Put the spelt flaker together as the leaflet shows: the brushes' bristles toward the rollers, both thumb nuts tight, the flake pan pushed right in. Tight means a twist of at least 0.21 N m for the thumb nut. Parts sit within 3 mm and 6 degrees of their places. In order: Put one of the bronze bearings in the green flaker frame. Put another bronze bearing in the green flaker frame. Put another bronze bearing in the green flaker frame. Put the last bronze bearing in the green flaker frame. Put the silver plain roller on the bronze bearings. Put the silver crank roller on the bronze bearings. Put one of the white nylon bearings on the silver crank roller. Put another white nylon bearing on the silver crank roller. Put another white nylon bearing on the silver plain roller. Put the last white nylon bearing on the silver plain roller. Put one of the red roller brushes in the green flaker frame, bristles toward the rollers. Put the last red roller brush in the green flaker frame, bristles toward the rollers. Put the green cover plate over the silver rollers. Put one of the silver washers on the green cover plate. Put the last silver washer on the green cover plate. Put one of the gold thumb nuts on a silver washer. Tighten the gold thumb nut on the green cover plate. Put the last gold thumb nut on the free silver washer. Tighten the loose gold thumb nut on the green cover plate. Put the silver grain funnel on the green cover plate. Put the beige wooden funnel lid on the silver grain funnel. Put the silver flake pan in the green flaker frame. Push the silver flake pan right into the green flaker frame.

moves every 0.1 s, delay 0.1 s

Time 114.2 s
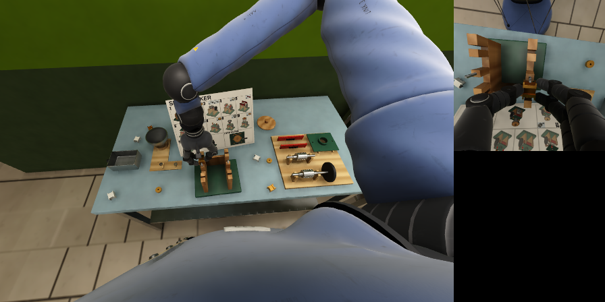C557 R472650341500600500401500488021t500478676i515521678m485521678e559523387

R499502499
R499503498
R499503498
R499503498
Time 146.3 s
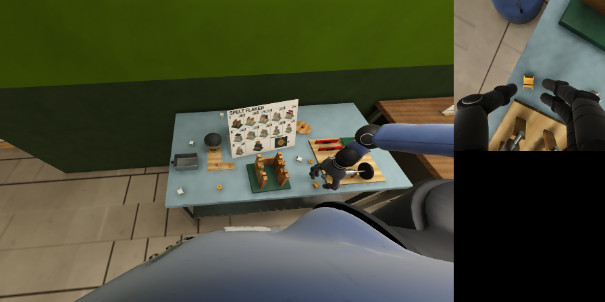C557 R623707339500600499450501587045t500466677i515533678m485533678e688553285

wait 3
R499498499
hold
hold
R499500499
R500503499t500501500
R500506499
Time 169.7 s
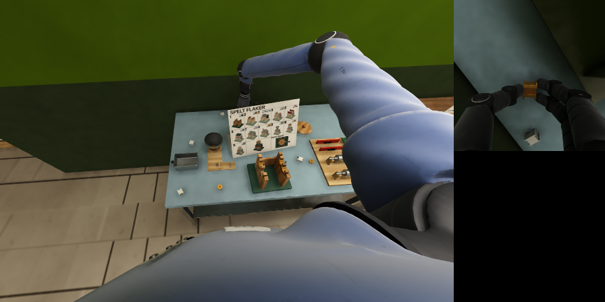C557 R528711462500600500453500412020t500479677i515522678m485522678e580565385

R498466499500501500500
R499463499499502500500
R500459499e503479501
R499456499500501500500e504475501
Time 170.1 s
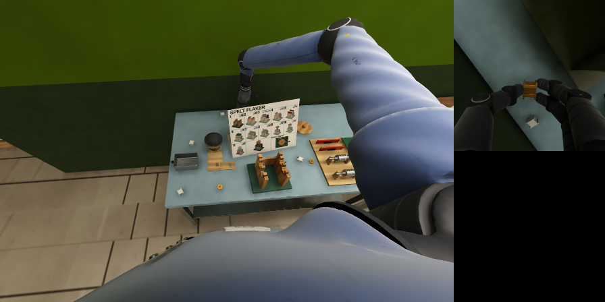C557 R527697462500600500452500413020t500479677i515522678m485522678e584557385

R499452499500502500500e505474500
R500452499
R500452499499502500500
R499453499
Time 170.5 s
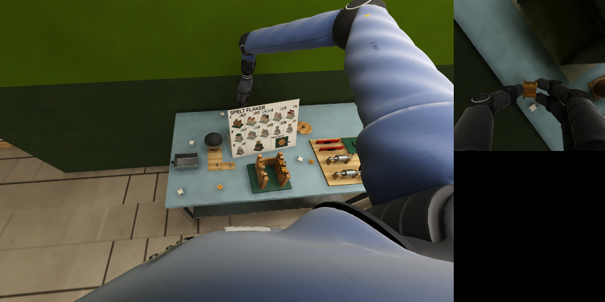C557 R527678462499600500450500414020t500479677i515522678m485522678e589544384

R499453499500502499500
R499453499500502499500
R499453499e498476498
R499453499499502500500e497476498
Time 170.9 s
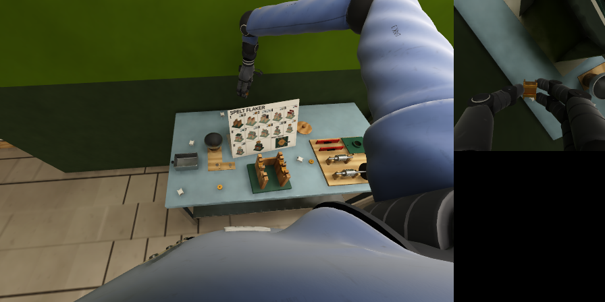C557 R527659462500600501447501415020t500479677i515522678m485522678e593534382

R499454498e498479498
R500461490500503500500e505483496
R503472480500505499500e513488494
R506483469499507500500e519487491
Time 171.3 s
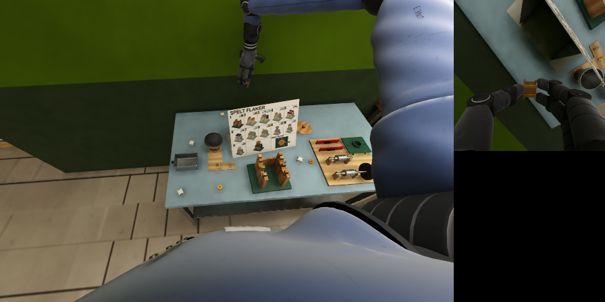C557 R527640461500600501444500417020t500479677i515522678m485522678e596523380

R506491460499508500500e522484489
R507498454499509500500e526492488
R506498454499509500500
R506499453499509500500
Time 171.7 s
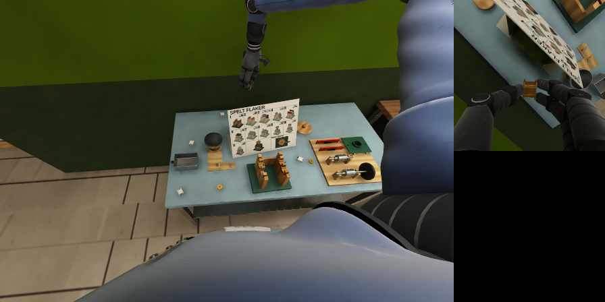C557 R530636446500600501435501424020t500479677i515522678m485522678e607516375

R506499453499509500500
R507499452499509500500e527503487
R507499453499509500500e525502487
R506498453499509500500e523501487
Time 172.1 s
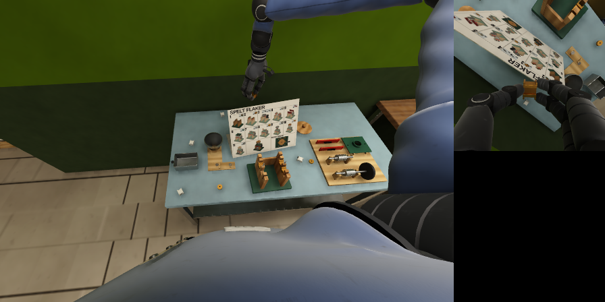C557 R533636426500600501425501434020t500479677i515522678m485522678e620517369

R506499452499509500500e519491487
R507501453499509500500e518490487
R507503455499509500500e518499488
R507510456499510500500e519509489
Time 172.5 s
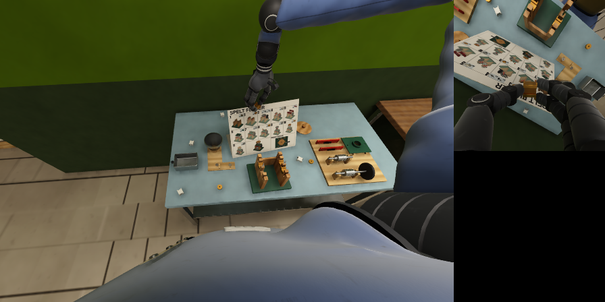C557 R536637406500600501417501444020t500479677i515522678m485522678e628514363

R506513458499509500500e518512491
R506516459499509500500e516514493
R505518458499509500500e514514494
R505519458499509500500e513515494
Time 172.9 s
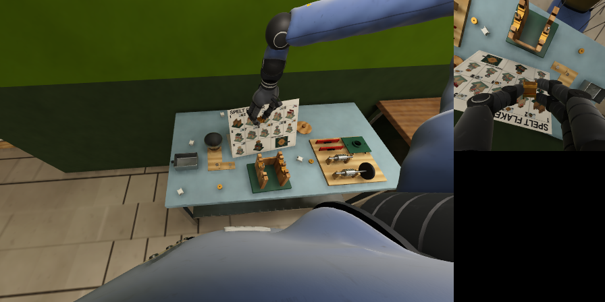C557 R539642388500600501410500457020t500479677i515522678m485522678e635518359

R505518458499509500500e514516493
R505517459499509500500e513516494
R505517461499509500500e514522494
R505516464500508500500
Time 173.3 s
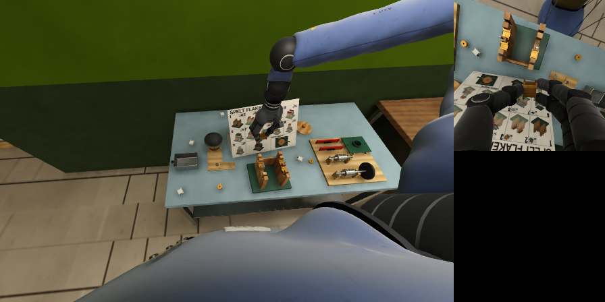C557 R542651371500600500405500469020t500479677i515522678m485522678e639523357

R505516466500507500500
R504514468499507500500
R503514471499506500500
R503515475500505500500
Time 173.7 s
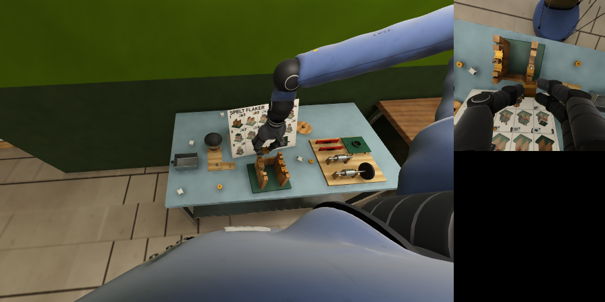C557 R544659357500600500402500481020t500479677i515522678m485522678e642531357

R502515479500504500500e506512497
R502516485e503512498
R501517489500501500500e504512498
R500518492
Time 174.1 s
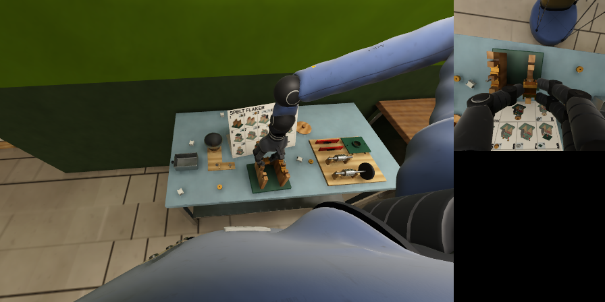C557 R545666348500600500401500486020t500479677i515522678m485522678e642537357

R499516495
R500515496
R500512497
R499510498
